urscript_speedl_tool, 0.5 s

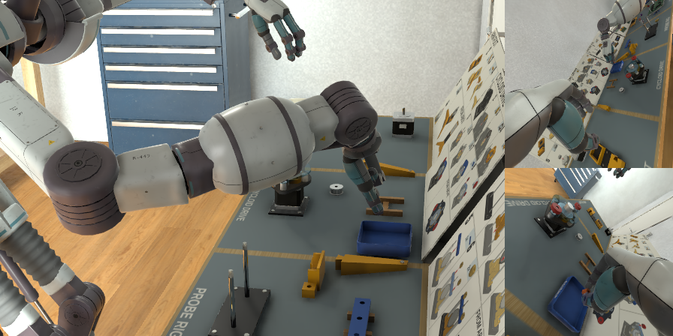R 214 603 1306, 34 94 -5, 14 0 99, 1, tips 21 42 153, 24 72 155, 9 54 84. L 65 429 1834, 33 94 0, -57 20 80, 50, tips 22 -23 153, 33 -93 155, 9 -93 155. Base. Camera 691, -1 37 93, 100 4 0

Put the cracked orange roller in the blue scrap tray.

speedl(in_tool([0.000, 0.000, 0.007, -0.01, 0.00, 0.01]), a=5) # right
rq_move(255) # right
set_thumb([0.000, -0.004, 0.001]) # right
set_index([-0.002, 0.005, 0.001]) # right
set_middle([0.000, 0.000, -0.001]) # right
speedl(in_tool([0.000, 0.000, 0.000, 0.00, 0.00, 0.00]), a=5) # left
rq_move(149) # left
set_thumb([0.000, 0.000, 0.000]) # left
set_index([0.000, 0.000, 0.000]) # left
set_middle([0.000, 0.000, 0.000]) # left
set_base([0.000, 0.000, 0.000])
